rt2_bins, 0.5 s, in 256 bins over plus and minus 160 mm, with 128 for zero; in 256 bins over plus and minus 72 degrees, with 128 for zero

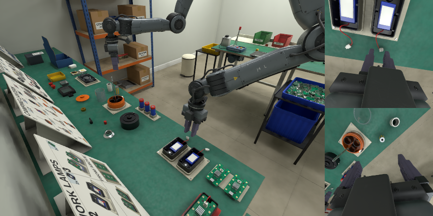R 530 -182 210, 0 0 -100, 0 -100 0, 94. L 216 284 53, 11 7 -99, 56 -83 0, 26. Base. Camera 440 815 575, -15 -81 -57, -98 18 0

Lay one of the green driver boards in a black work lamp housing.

0 128 128 128 128 128 128 0 127 127 128 125 133 168 185 128 128 128
